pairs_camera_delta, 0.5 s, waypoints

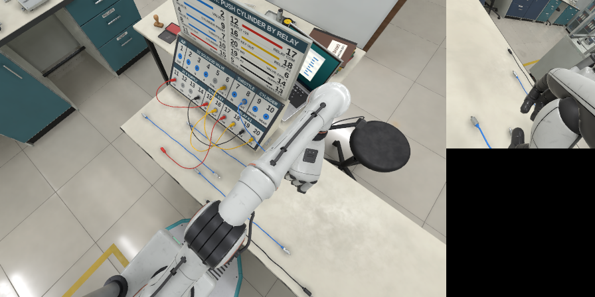R 268 83 719, 5 28 96, -22 94 -26, 18, tips 24 39 154, 24 94 157, 9 62 105, -14 57 94, -30 55 84. Base. Camera 892, -5 -35 -93

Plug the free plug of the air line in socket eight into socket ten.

position x=+87 y=+40 z=+127 rotation rx=+13.4 ry=+13.7 rz=+28.6 grip=-1 thumb thumb_x=+0 thumb_y=+0 thumb_z=+0 index index_x=+0 index_y=+0 index_z=+0 middle middle_x=+0 middle_y=+0 middle_z=+0 ring ring_x=+0 ring_y=+1 ring_z=+0 little little_x=+0 little_y=+0 little_z=+0 | base forward=+0 left=+0 turn_left=+0.0
